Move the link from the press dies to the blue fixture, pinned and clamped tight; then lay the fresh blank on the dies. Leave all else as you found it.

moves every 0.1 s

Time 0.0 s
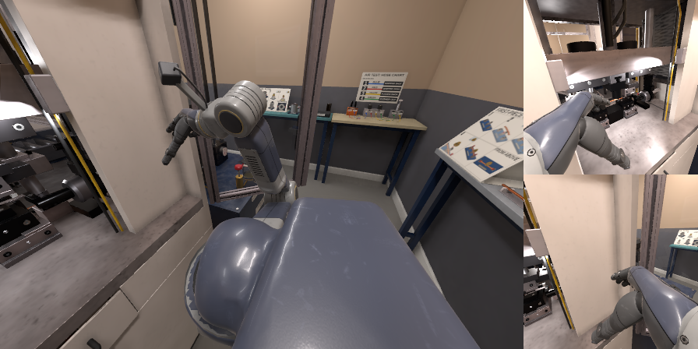C531 R442540348426567503477471593096t515488623i521606624m504606625r487607622l472604602e513581349 L372538229509574566577537448096t515512623i521394624m504394625r487393622l472396602e406582157 E417530

R501499499 L501499499
E508501
E530504
E562509
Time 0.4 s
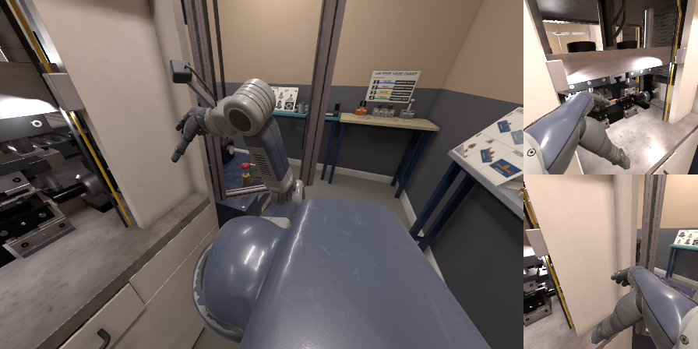C532 R447540350426567506481471594096t515488623i521606624m504606625r487607622l472604602e518581348 L372537234512574566574537445096t515512623i521394624m504394625r487393622l472396602e403581161 E419531

E595514
E622517
E640520
E646521
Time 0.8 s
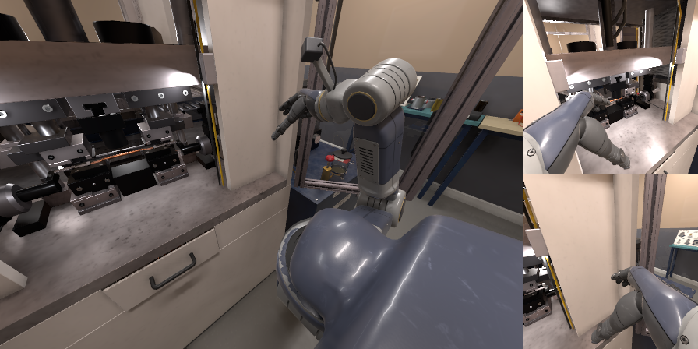C536 R521538358440567544533471590096t515488623i521606624m504606625r487607622l472604602e580579319 L396535299545574550534537414096t515512623i521394624m504394625r487393622l472396602e383579220 E451535

E641520
L500500498 E624517
E597513
E562509
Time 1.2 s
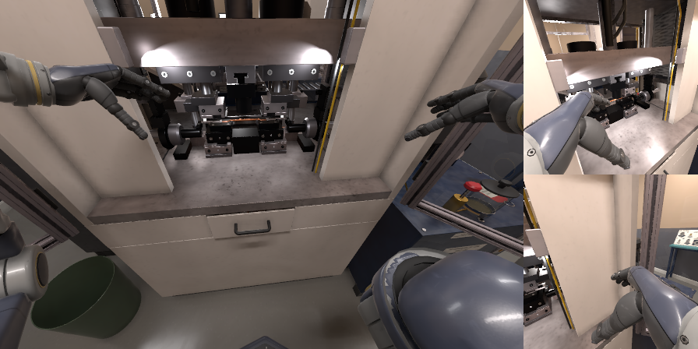C540 R583536328470567567574471561096t515488623i521606624m504606625r487607622l472604602e615577265 L446534339564574521487537408096t515512623i521394624m504394625r487393622l472396602e396578277 E481539

hold
hold
hold
hold
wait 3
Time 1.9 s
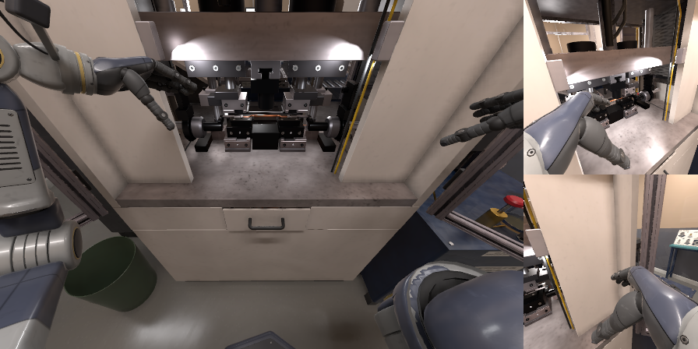C541 R590536322475567569578471556096t515488623i521606624m504606625r487607622l472604602e618577257 L454533343565574516480537409096t515512623i521394624m504394625r487393622l472396602e400577284 E485540

R499498498 L499498499
R499494498e500495500 L499494499e500495500
R499489499e500490500 L500489498e500490500
R500484499e500486500 L500484498e500486500
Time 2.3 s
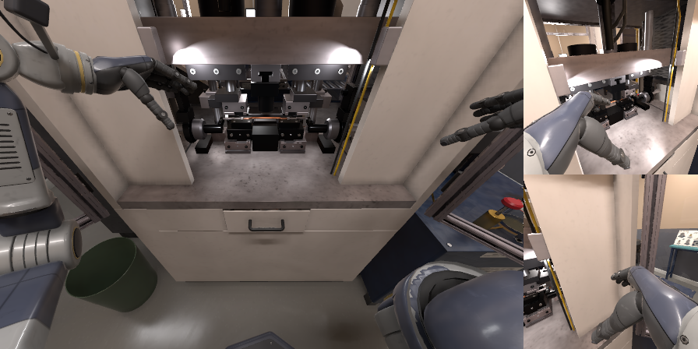C541 R590535322475567569578471556096t515488623i521606624m504606625r487607622l472604602e618578257 L454533343565574516480537409096t515512623i521394624m504394625r487393622l472396602e400578284 E485540

R500481498e500482501 L499481498e500482500
R499476498e500477502 L499476499e500478501
R499474499e501474502 L499474499e501476501
R499477499e500477501 L500477499e501478501
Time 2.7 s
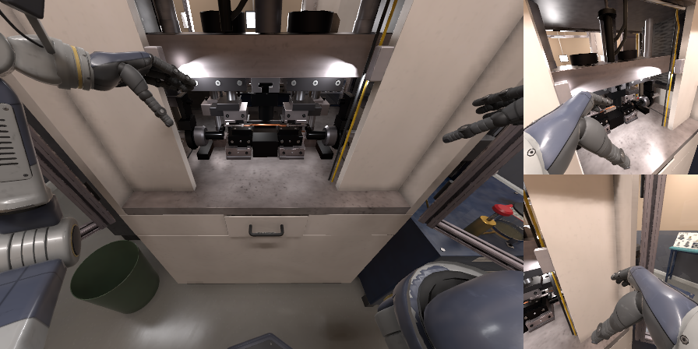C541 R590534322475567569578471556096t515488623i521606624m504606625r487607622l472604602e618576257 L454531343565574516480537409096t515512623i521394624m504394625r487393622l472396602e400577285 E485540

R499478499e500479501 L500479498e500480500
R500478498e500479501 L500479498e500480500
R500480498e500481500 L499480499e500481500
R499480498e500481500 L499480499e500481500
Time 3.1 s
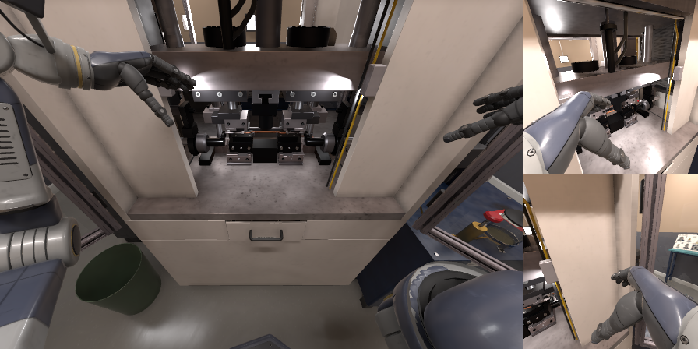C541 R591534322475567569578471556096t515488623i521606624m504606625r487607622l472604602e618576257 L454532343565574516480537409096t515512623i521394624m504394625r487393622l472396602e400577285 E485540

R499480499e500481500 L499480498e500481500
R499479499e500480501 L499479498e500480500
R499480498e500481501 L499480499e500481500
R499480498e500481500 L500481499e500482500
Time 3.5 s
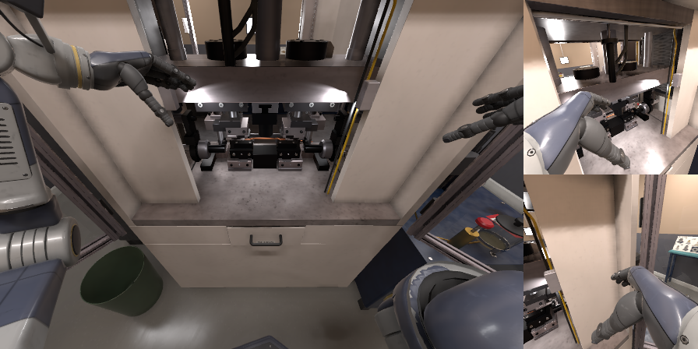C541 R590534322475567569578471556096t515488623i521606624m504606625r487607622l472604602e618576257 L454532343565574516480537409096t515512623i521394624m504394625r487393622l472396602e400577285 E485540

R500481499e500482500 L500482498e500482500
R500481499e500482500 L499481498e500482500
R499480498e500481501 L499480498e500481500
R499480498e500481501 L499480498e500481500
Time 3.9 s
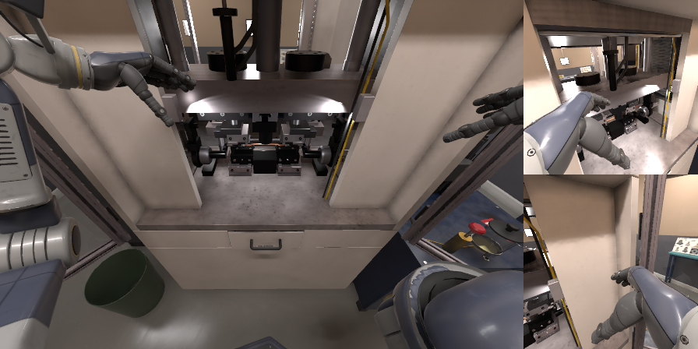C541 R590534322475567569578471556096t515488623i521606624m504606625r487607622l472604602e618576257 L454532343565574516480537409096t515512623i521394624m504394625r487393622l472396602e400577285 E485540

R499480498e500481501 L499480498e500481500
R499480499e500481501 L499480499e500481500
R499480499e500481500 L499480499e500481500
R499480498e500481500 L500481498e500481500
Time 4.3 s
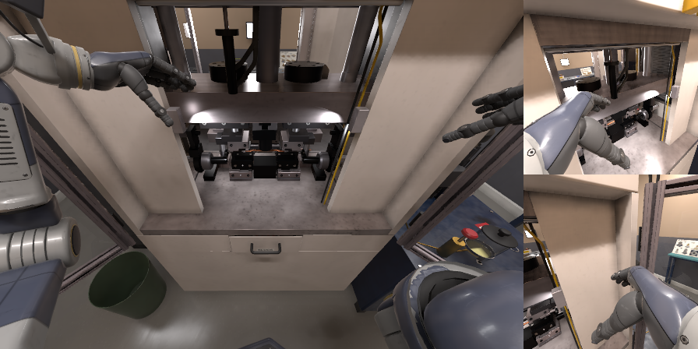C541 R590534322475567569578471556096t515488623i521606624m504606625r487607622l472604602e618576257 L454532343565574516480537409096t515512623i521394624m504394625r487393622l472396602e400577284 E485540

R500479498e500480501 L500480498e500481500
R500480498e500482501 L499480498e500482500
R499481498e500482500 L499480499e501481500
R499482498e499483500 L499482499e500483499
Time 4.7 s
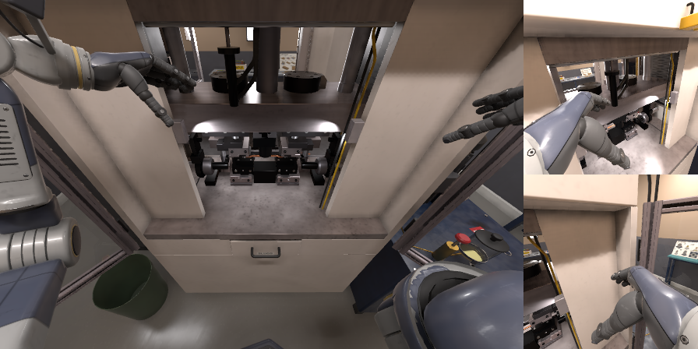C541 R590534322475567569578471556096t515488623i521606624m504606625r487607622l472604602e618577257 L454532343565574516480537409096t515512623i521394624m504394625r487393622l472396602e400577284 E485540

R499485499e499486499 L499486498e500486499
R499490499 L499491498e500492499
hold
hold
